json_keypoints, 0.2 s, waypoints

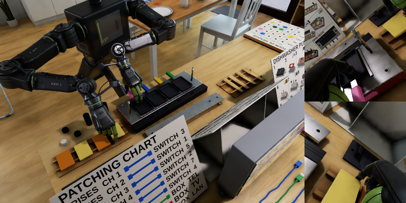R 468 -376 37, 0 0 -100, 96 -28 0, 50, tips 17 2 125, 15 90 126, 6 45 63, -10 43 56, -22 42 51. L 395 -165 51, 8 -2 -100, -97 22 -8, 89, tips 15 5 124, 24 -98 125, 6 -100 125, -10 -40 62, -22 -39 56. Base. Camera 980 -653 767, -48 51 -71, 76 65 -5
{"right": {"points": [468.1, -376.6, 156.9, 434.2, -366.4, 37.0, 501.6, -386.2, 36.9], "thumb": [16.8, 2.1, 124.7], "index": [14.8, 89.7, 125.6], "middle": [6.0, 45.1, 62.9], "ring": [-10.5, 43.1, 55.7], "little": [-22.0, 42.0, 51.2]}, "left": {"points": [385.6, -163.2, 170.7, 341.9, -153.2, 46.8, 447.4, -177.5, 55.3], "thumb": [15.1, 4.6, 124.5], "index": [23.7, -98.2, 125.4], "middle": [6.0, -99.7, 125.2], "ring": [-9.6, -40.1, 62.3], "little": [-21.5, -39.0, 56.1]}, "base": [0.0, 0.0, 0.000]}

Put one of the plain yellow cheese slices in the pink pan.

{"right": {"points": [467.9, -372.6, 188.5, 441.6, -364.8, 68.6, 493.8, -380.1, 68.4], "thumb": [16.0, 18.1, 124.7], "index": [16.0, 74.6, 125.8], "middle": [6.0, 44.4, 62.6], "ring": [-10.7, 43.5, 55.4], "little": [-21.3, 41.1, 51.9]}, "left": {"points": [385.0, -161.6, 189.5, 341.4, -153.2, 65.7, 446.5, -177.0, 74.2], "thumb": [15.1, 4.7, 124.4], "index": [24.6, -98.7, 125.1], "middle": [6.0, -98.4, 125.2], "ring": [-9.6, -40.1, 64.3], "little": [-21.3, -39.1, 57.3]}, "base": [-0.1, 0.2, 0.000]}
